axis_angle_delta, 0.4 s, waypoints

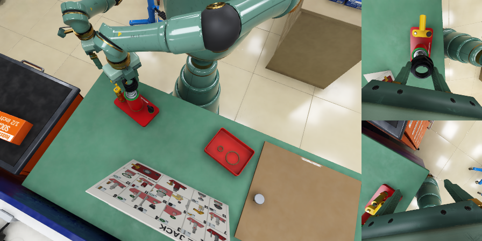R 390 -310 132, 0 0 -100, -60 -80 0, 110. L 442 -60 214, 0 0 -100, -97 22 0, 51. Base. Camera 660 321 853, -30 -21 -93, -58 81 1

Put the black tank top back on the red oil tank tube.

right position: 0.0 0.0 0.0; rotation: -0.98 -0.21 -0.04 0.1
left position: 0.4 -0.8 0.1; rotation: -0.01 -0.01 1.00 7.8; gripper: 4.2
base: 0.0 0.0 0.0
